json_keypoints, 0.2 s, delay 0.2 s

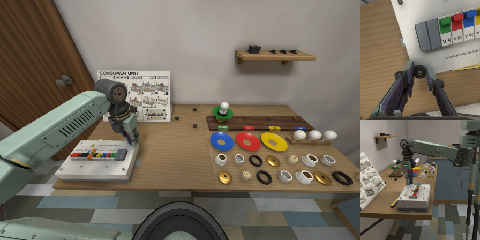R 577 216 85, 0 1 -100, 26 97 1, 24. Base. Head 0 42. Camera 239 0 515, 74 0 -67, 0 -100 0
{"arm": {"points": [576.9, 215.0, 205.5, 571.5, 194.7, 85.3, 582.9, 237.0, 85.6]}, "base": [0.0, 0.0, 0.000], "head": [0.001, 0.734]}

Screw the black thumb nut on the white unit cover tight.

{"arm": {"points": [576.7, 215.1, 204.5, 572.4, 207.0, 84.4, 582.0, 224.6, 84.5]}, "base": [0.1, 0.0, 0.000]}
